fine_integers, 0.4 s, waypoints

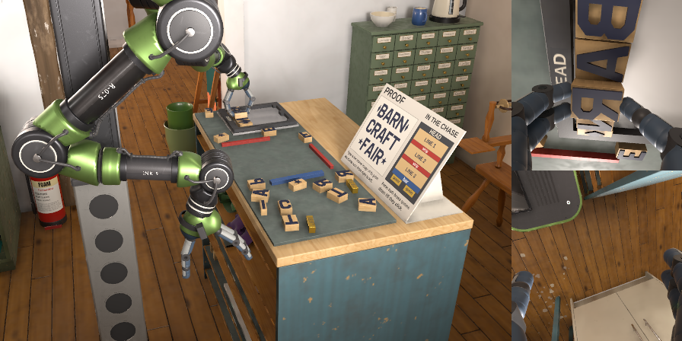R 108 -225 96, 27 -3 -96, 96 -11 27, 126, tips 0 -75 146, 12 74 147, -12 74 147. L 431 730 64, -1 -18 -98, 100 2 -1, 45, tips 0 31 145, 12 -31 147, -12 -31 147. Base. Camera -106 -1243 876, 26 85 -47, 96 -29 -1
10795,-22466,9598,21858,19434,2670,12610,0,-7487,14558,1152,7369,14672,-1151,7369,14672,43062,72999,6372,21124,21514,-2001,4516,0,3086,14523,1151,-3142,14663,-1151,-3137,14664,0,0,0

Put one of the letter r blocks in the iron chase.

10792,-22441,9604,21866,19441,2684,12610,0,-7483,14560,1152,7360,14675,-1152,7360,14675,43144,73084,5890,21589,22000,-1135,3027,0,1999,14315,1152,-2172,14474,-1151,-2167,14474,-2,-2,0
